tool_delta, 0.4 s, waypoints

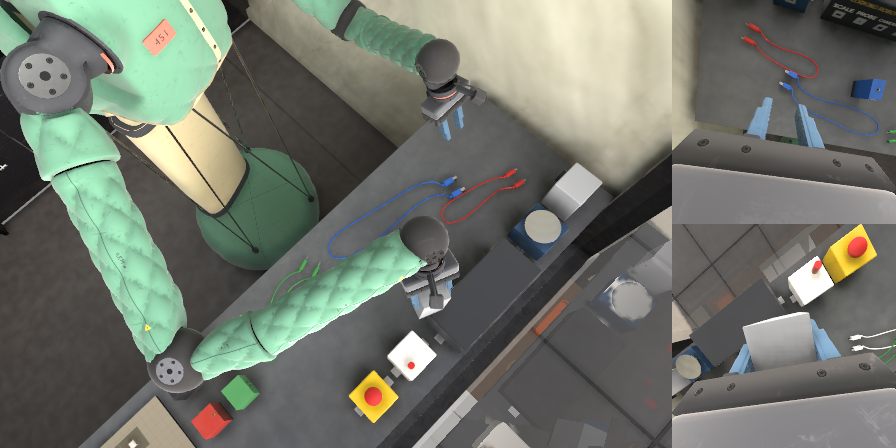R 100 1067 183, 12 94 -32, -93 0 -37, 60. L 176 1095 587, 24 94 -24, -72 1 -69, 33. Base. Camera 1336, -9 95 31, 100 9 0

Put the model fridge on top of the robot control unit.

R552454527501500500490 L500500500 B500500500
